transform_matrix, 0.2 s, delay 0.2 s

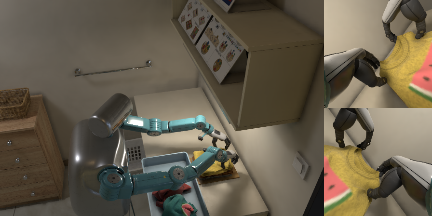R 732 10 81, 17 6 -98, 92 34 18, 51, tips 15 9 123, 21 75 125, 4 75 125. L 732 147 81, 16 -6 -98, -93 34 -17, 41, tips 15 -19 124, 21 -75 125, 4 -75 126. Base. Camera 170 -1084 1378, 13 79 -60, 98 -18 -3
right matrix: -0.346 0.923 0.168 0.732 0.938 0.341 0.058 0.010 -0.003 0.177 -0.984 0.081; gripper: 0.051; thumb: 0.015 0.009 0.123; index: 0.021 0.075 0.125; middle: 0.004 0.075 0.125
left matrix: -0.343 -0.925 0.164 0.732 -0.939 0.338 -0.058 0.147 -0.002 -0.174 -0.985 0.081; gripper: 0.041; thumb: 0.015 -0.019 0.124; index: 0.021 -0.075 0.125; middle: 0.004 -0.075 0.126
base: 0.000 0.000 0.000

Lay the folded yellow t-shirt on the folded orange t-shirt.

right matrix: -0.380 0.889 0.255 0.741 0.925 0.365 0.106 0.006 0.001 0.276 -0.961 0.099; gripper: 0.046; thumb: 0.015 0.015 0.125
left matrix: -0.375 -0.891 0.256 0.741 -0.927 0.362 -0.098 0.150 -0.005 -0.275 -0.962 0.100; gripper: 0.042; index: 0.021 -0.076 0.125; middle: 0.004 -0.075 0.125
